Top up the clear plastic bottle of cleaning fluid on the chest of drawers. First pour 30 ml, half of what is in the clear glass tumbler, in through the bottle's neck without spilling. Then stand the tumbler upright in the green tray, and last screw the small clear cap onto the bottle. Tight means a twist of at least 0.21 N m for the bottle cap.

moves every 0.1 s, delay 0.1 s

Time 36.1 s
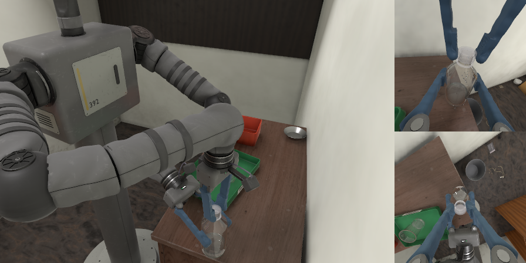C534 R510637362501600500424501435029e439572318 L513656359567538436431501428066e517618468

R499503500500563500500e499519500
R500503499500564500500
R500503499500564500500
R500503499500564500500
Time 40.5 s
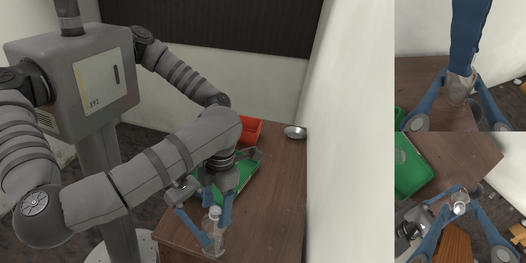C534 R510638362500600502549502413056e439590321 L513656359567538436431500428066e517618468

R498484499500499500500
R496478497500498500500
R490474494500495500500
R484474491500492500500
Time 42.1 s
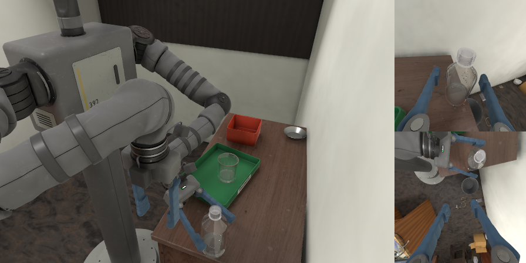C534 R477617342499600501591501460056e407573303 L513656359567538436431500428103e517618468

R491498494
R496500497
R499501499500499501500
hold
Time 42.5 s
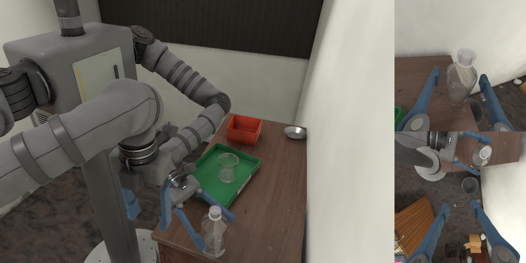C534 R473616340499600501594501465056e402572302 L513656359567538436431500428103e517618468

hold
hold
L497499502
L494497505
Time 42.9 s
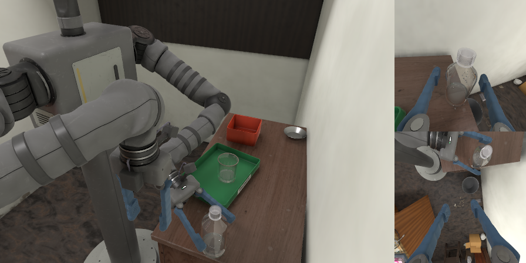C534 R474616340499600501594502465056e402571302 L512656359567538436431500428103e517618468

L488493511
L484489517
L477485522
L473482526
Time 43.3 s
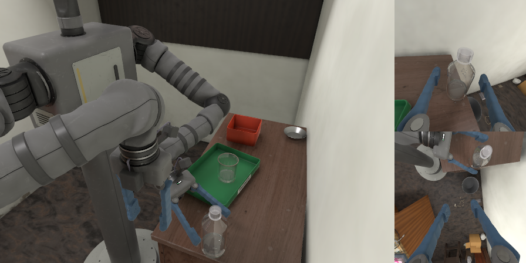C534 R474616340499600501594501465056e402571302 L508653363567538436431500428103e517620470

L472476527e493515510
L473471527e492515508
L475463525e490516505
L475458524e485519501
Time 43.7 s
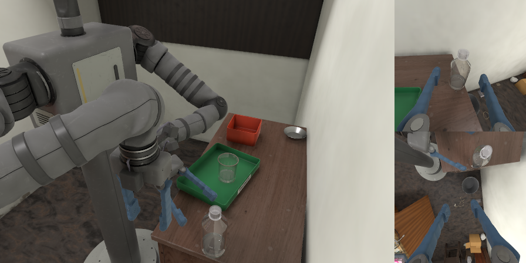C534 R474616340499600501594501465056e402571302 L498644373566538436430500428103e514626474

L477458523e482521498
L479462520
L484471516
L489480511
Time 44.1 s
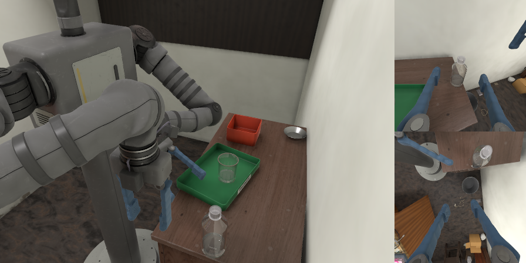C534 R474616340499600501594502465056e402571302 L491631380566538436430500428103e509632473

L494489507
hold
hold
hold
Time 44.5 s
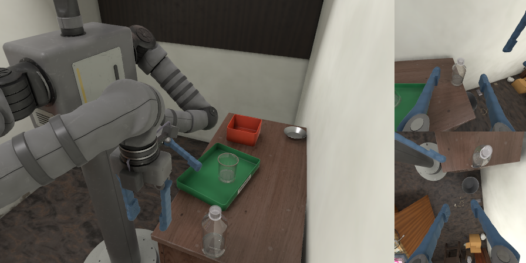C534 R474616340499600501594502465056e402571302 L490628382567538436431500428103e506634473

hold
hold
hold
hold
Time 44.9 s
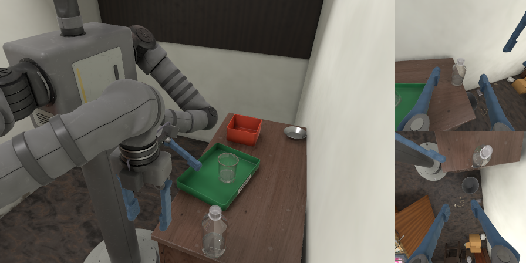C534 R474616340499600501594501465056e402571302 L490628382567538436431500428103e506635473

hold
hold
hold
hold
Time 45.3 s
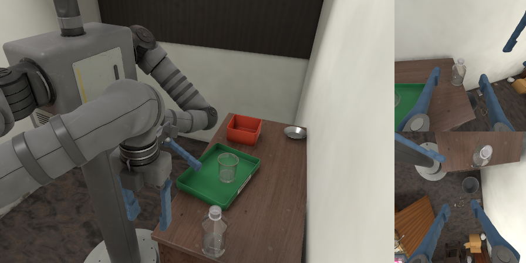C534 R474616340499600501594501465056e402571302 L490628382567538436431500428103e506635473

hold
hold
hold
hold
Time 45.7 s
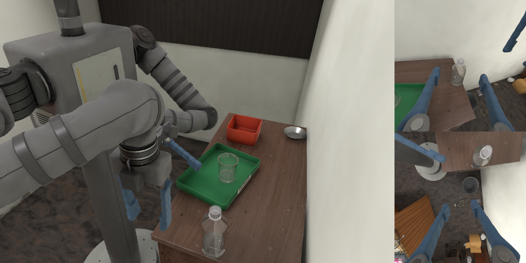C534 R474616340499600501594501465056e402571302 L490628382567538436431500428103e506635473

hold
hold
hold
hold
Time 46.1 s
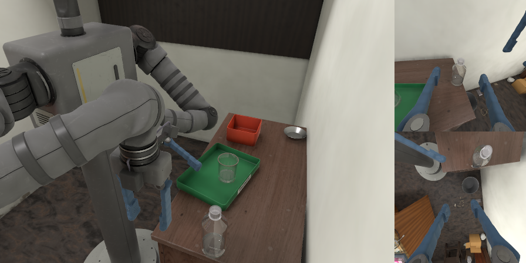C534 R474616340499600501594501465056e402571302 L490628382567538436431500428103e506635473

done
